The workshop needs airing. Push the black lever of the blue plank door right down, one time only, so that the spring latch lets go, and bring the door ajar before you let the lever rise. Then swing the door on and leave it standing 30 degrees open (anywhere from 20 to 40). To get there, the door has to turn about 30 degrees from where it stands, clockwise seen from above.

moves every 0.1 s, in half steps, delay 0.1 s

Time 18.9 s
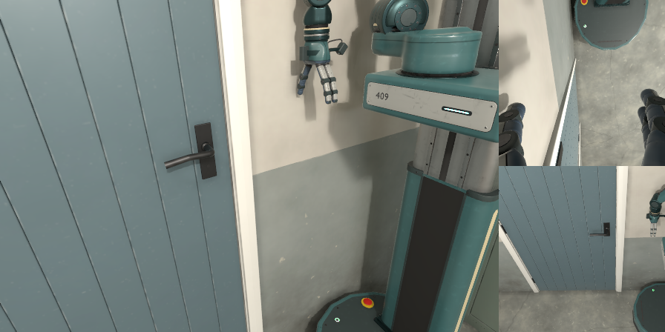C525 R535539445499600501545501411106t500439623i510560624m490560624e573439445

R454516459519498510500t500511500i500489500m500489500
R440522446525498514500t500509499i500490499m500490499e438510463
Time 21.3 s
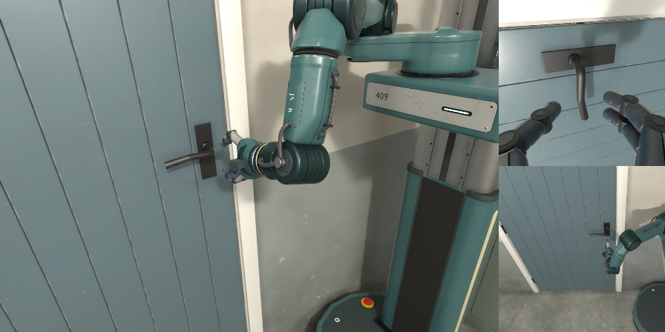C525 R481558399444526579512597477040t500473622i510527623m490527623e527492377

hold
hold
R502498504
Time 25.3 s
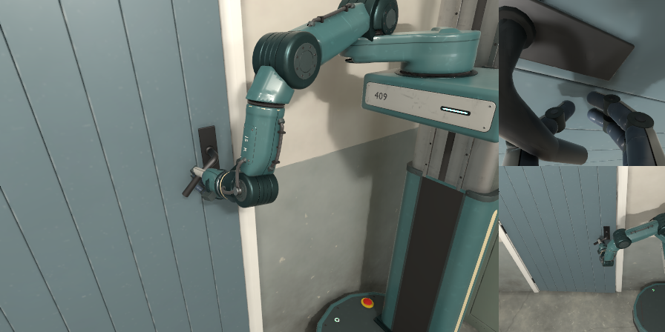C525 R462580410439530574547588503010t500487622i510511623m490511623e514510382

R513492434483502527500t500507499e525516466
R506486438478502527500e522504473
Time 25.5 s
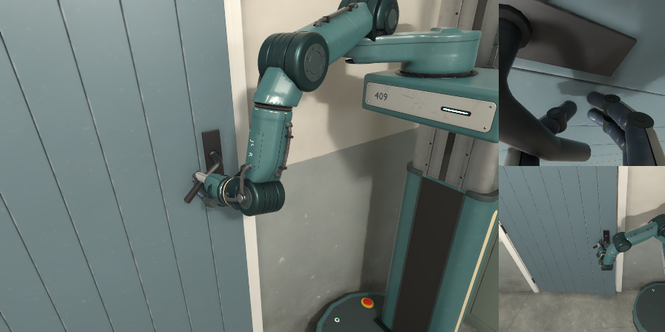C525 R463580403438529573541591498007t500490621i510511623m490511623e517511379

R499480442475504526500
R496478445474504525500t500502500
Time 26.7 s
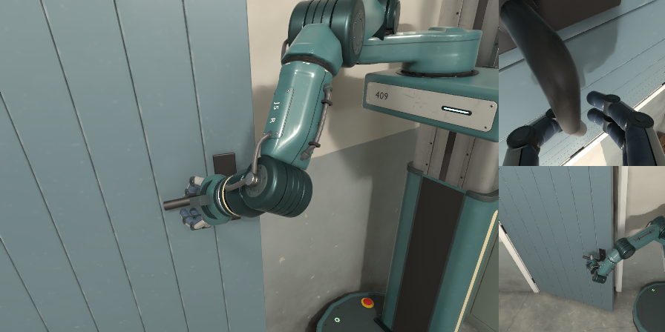C525 R466567362436549559508581442011t500486622i510511623m490511623e525501365

R507502435476506501500
R503502442476506501500
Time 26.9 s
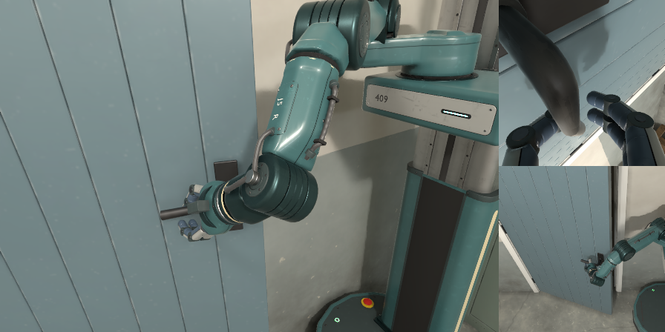C525 R467567355437554555506575434010t500487622i510511623m490511623e526501362

R502500447476506501500
R500500453479506502500
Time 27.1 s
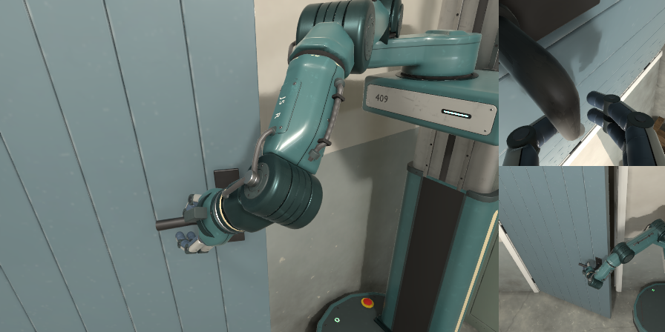C525 R467568348438559552504568427009t500487622i510511623m490511623e526501360

R500500457483506502500
R500500462488506502500
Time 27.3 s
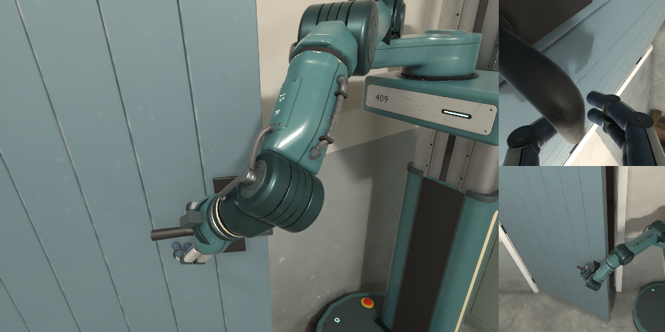C525 R467568342439562549502563422009t500488622i510511623m490511623e526502357

R499498464489506501500
R498498470489504501500
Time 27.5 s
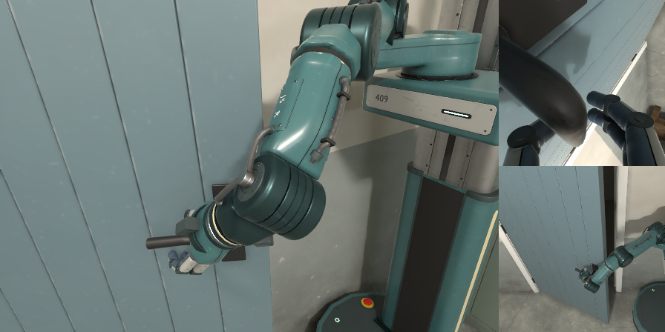C525 R467568338439564548499559420009t500488622i510511623m490511623e526504354

R499500476494502501500
R500498482496502502500
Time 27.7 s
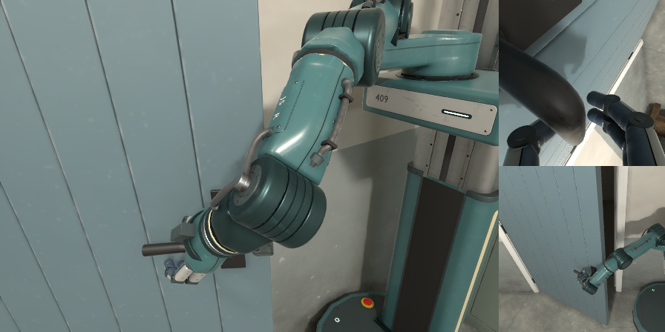C525 R466568334440565546498557418009t500488622i510511623m490511623e527505352

R501498484498504501500t500495500i500505500m500505500
R502500490t500490500i500510500m500510500
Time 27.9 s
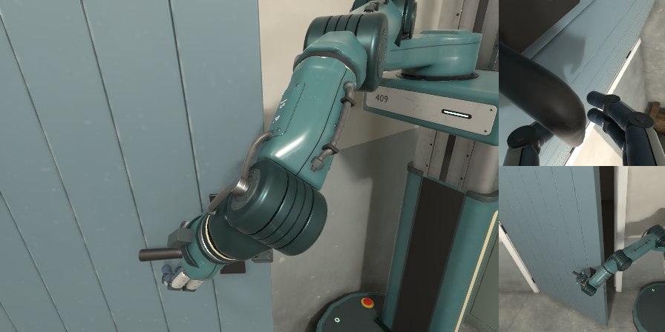C525 R466568332440565546497556417009t500488622i510512623m490511623e527506350

R501498493
R499496498498500501500t500493500m500507500
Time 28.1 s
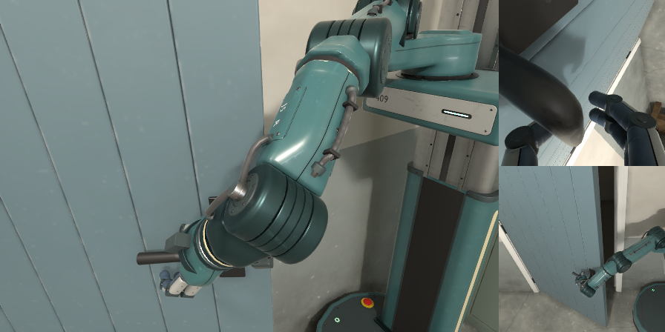C525 R466568330441565547496556417020t500482622i510517623m490517623e527507349

hold
hold
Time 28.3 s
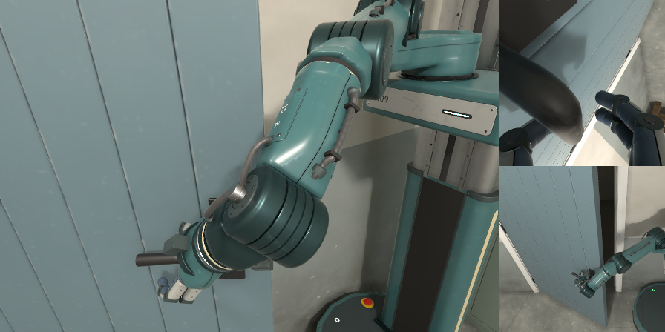C525 R466568330441566547496556417028t500478622i510521623m490521623e527507349

hold
hold
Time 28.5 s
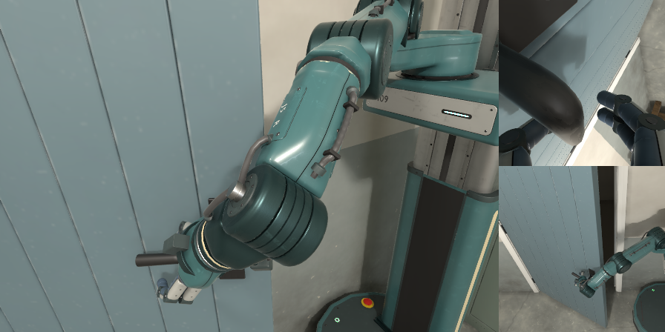C525 R466568330441566547496556417030t500477622i510521623m490522623e527507349

hold
R503498505
hold
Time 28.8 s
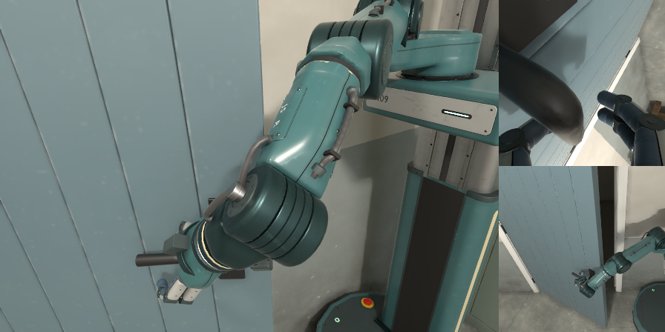C525 R466568330441566547496556417030t500477622i510521623m490522623e527507349

hold
hold
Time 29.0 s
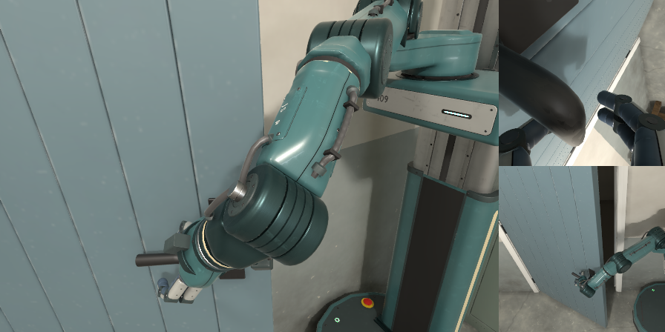C525 R466568330441566547496556417030t500477622i510521623m490522623e527507349

R506494499t500496500i500505500m500504500
R512488496t500487500i500513500m500513500
R520478490t500486500i500515500m500515500
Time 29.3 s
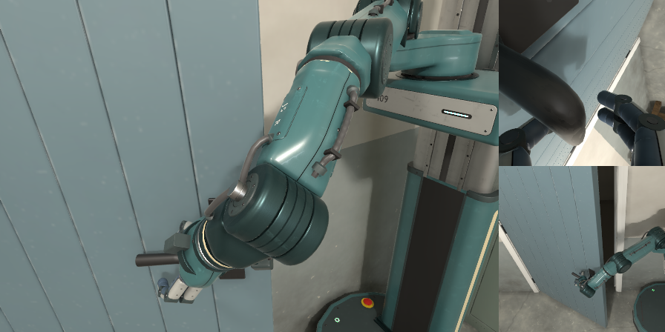C525 R467568330441566547496556417033t500476622i510523623m490523623e528506349

R527470483
R537460476m500506500
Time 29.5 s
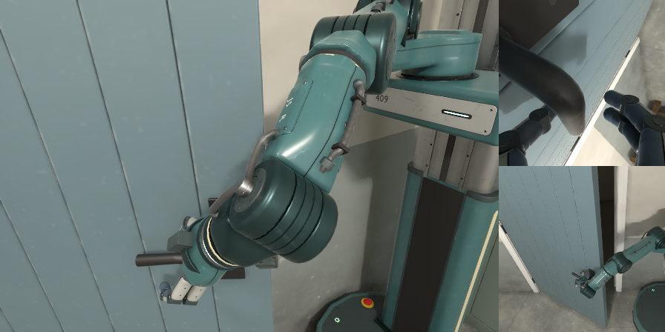C525 R469565328441566547496555417052t500466622i510533623m490533623e529504348

R546452471
R556444469e530472484
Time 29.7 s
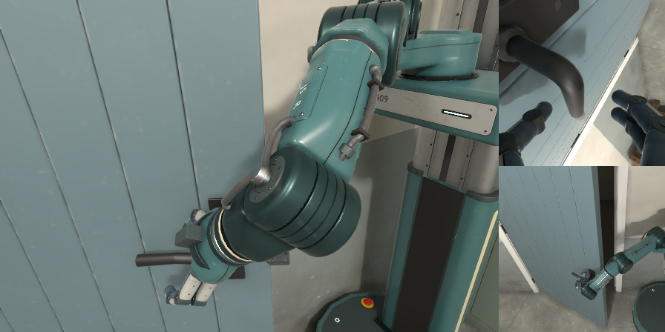C525 R473560325441566547496555417058t500463622i510536623m490536623e532500346

R562444468t500499500e534478482
R564448471
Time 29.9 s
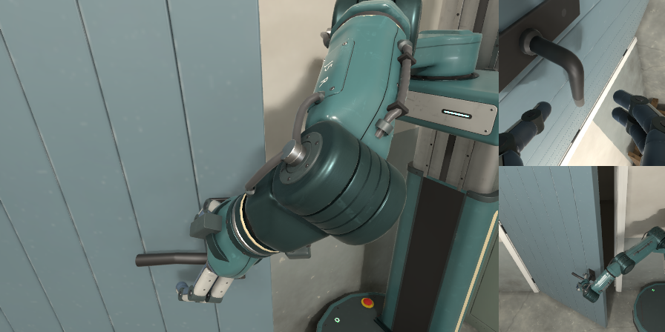C525 R480554321440566546496555417059t500463622i510537623m490536623e535497345

R560454476
R545464483
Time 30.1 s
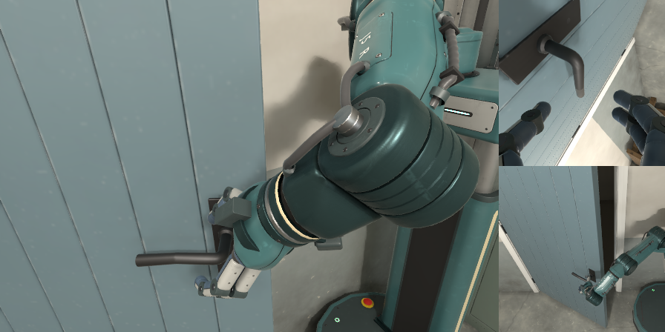C525 R487549317440566546496555417059t500462622i510537623m490536623e539494343

R533476490
R517488498
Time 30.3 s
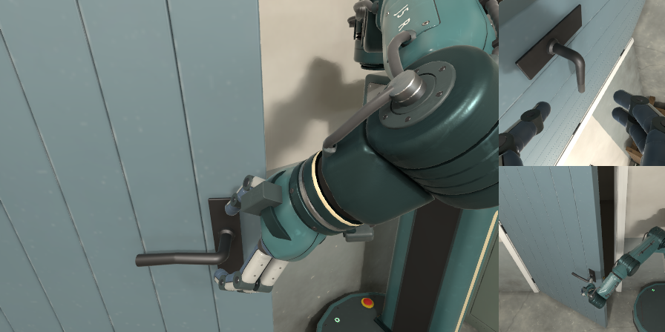C525 R491546315440566546496555417059t500462622i510537623m490536623e541492342

R505494502
hold
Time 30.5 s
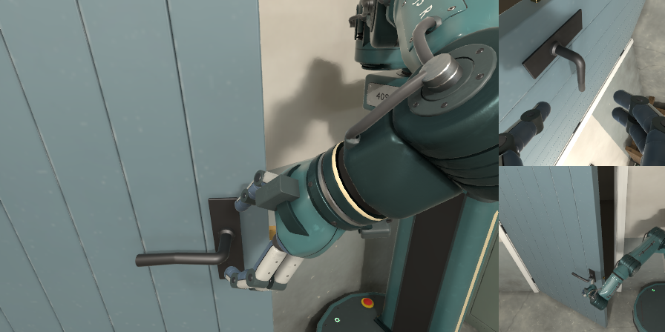C525 R492545315441566547496555417059t500462622i510537623m490536623e541492342

hold
hold
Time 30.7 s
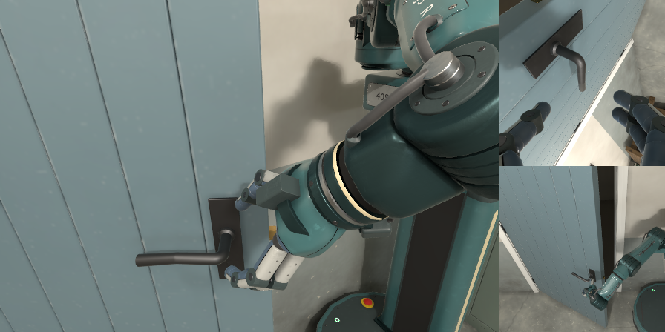C525 R492545314441566547496555417059t500462622i510537623m490536623e541492342

hold
hold
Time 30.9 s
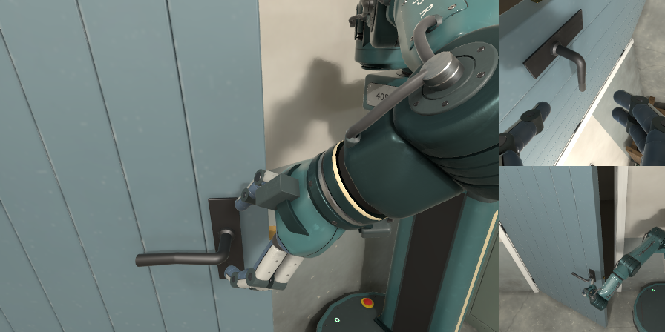C525 R492545314441566547496556417059t500462622i510537623m490536623e541492342

hold
hold
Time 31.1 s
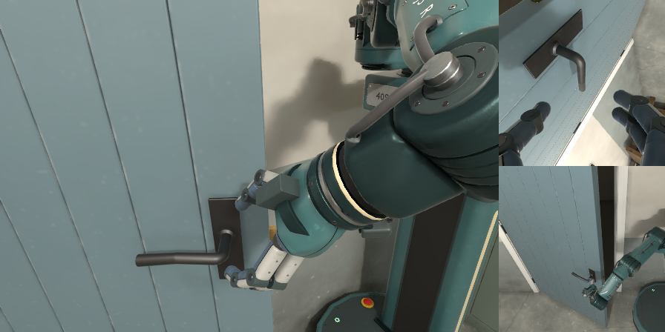C525 R492545314441566547496556417059t500462622i510537623m490536623e541492342

hold
hold
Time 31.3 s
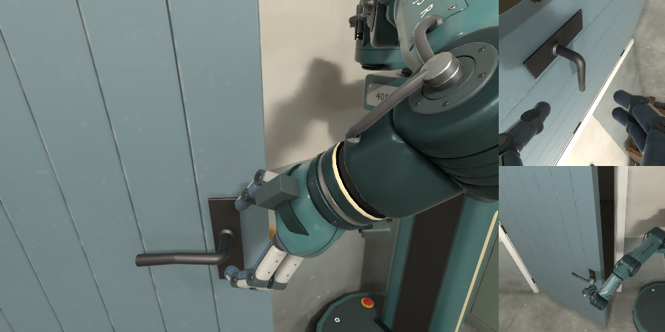C525 R492545314441566547496556417059t500462622i510537623m490536623e541492342

done
